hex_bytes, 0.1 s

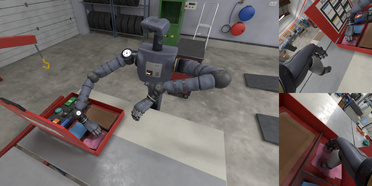R -341 937 570, 1 100 -1, 93 -1 -38, 53, tips 15 13 125, 21 81 126, 4 82 125, -12 83 121, -28 85 109. L -3 664 522, -15 98 -10, 83 18 52, 39, tips 15 -20 124, 21 -74 125, 4 -74 126, -13 -74 122, -27 -77 109. Base. Camera 982, 1 67 74, 100 -1 0

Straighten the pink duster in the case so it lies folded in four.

8087FA8258087F27D86998007FD80D80080080080D80480080080080080080080080080080080080080096F800800800800800800800800800800800800800800800800800800
